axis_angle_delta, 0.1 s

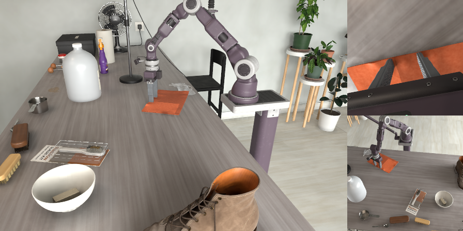R 467 -242 15, 0 0 -100, -43 -90 0, 55. Camera 631 966 510, -19 -88 -44, -98 22 0

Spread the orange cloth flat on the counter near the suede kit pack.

position: 0.0 0.0 -0.2; gripper: 4.5
